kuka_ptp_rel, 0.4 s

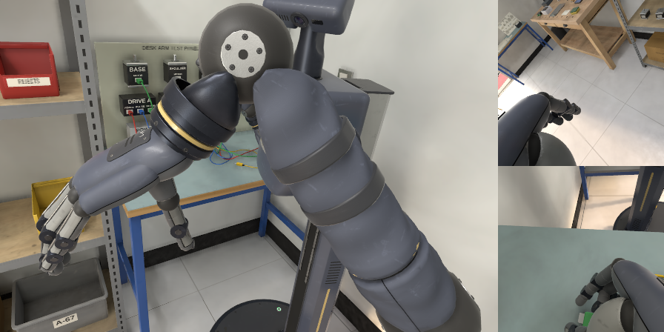R joints 139 64 110 104 -27 22 37, -80 -609 58, -50 -49 -71, -25 87 -42, 12, tips 15 28 125, 15 66 125, 6 43 74, -10 40 66, -21 39 60. L joints 5 83 43 112 88 -102 17, 389 470 432, 0 0 -100, -100 0 0, 96, tips 15 12 123, 21 -106 124, 4 -106 125, -13 -107 122, -28 -104 102. Torso joints 743. Base. Camera 331 744 666, -19 -87 -46, -98 17 9

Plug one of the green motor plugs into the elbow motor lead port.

R: PTP_REL {A1 1.64, A2 5.87, A3 6.23, A4 -17.19, A5 0.77, A6 28.70, A7 -2.39}
R: GRIP(12.0)
L: PTP_REL {A1 0.02, A2 -0.17, A3 0.09, A4 0.12, A5 -0.08, A6 -0.13, A7 0.00}
